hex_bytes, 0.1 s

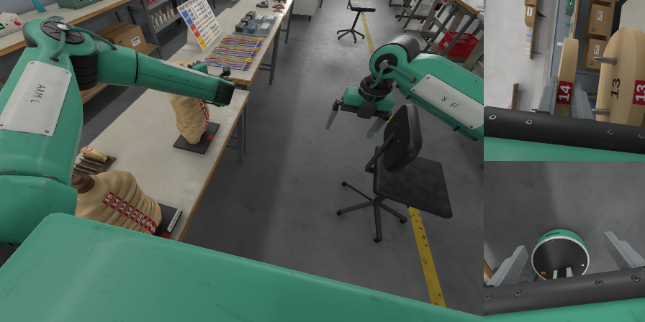R 325 398 421, -1 100 0, 95 0 -30, 110. L -218 360 686, -74 5 68, 2 100 -5, 20. Base. Camera 1451, 0 80 60, 100 0 0

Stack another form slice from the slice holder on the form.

80080080080080080000083F8207EC82F7E77EEFFF800800800
